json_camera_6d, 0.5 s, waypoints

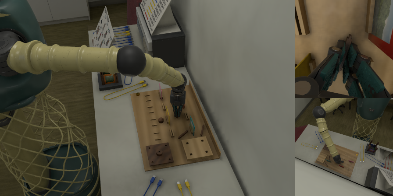R 172 79 1662, 5 72 69, 99 6 -14, 8. Base. Camera 2068, -5 -72 -70
{"arm": {"position": [0.172, 0.079, 1.662], "rotation": [0.149, -0.691, 0.707, 0.987, 0.065, -0.144], "gripper": 0.008}, "base": [0.000, 0.000, 0.000]}

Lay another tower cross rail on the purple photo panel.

{"arm": {"position": [0.154, -0.029, 1.574], "rotation": [0.136, -0.698, 0.703, 0.990, 0.061, -0.131], "gripper": 0.000}, "base": [0.000, 0.000, 0.000]}
